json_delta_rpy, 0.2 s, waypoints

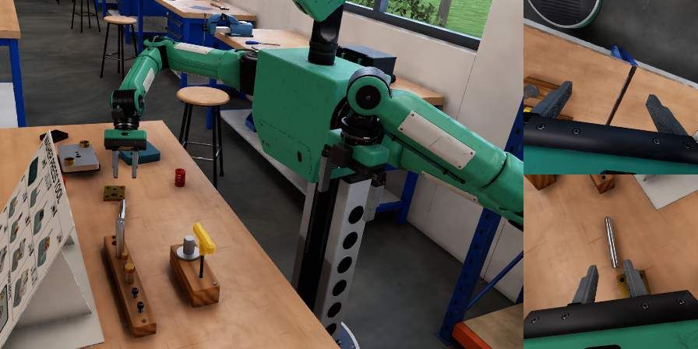R 510 -217 966, 26 57 -78, 90 -44 -2, 38. L 333 418 1172, 0 0 -100, 0 100 0, 110. Base. Camera 970 955 1592, -56 -70 -43, -81 58 11

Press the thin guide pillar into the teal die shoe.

{"right": {"position": {"x": 21.1, "y": 39.6, "z": -11.9}, "rotation": {"roll": 3.8, "pitch": -2.9, "yaw": 0.6}}, "left": {"position": {"x": -0.2, "y": 0.2, "z": -0.2}}, "base": {"forward": 0.0, "left": 0.1, "turn_left": 0.0}}
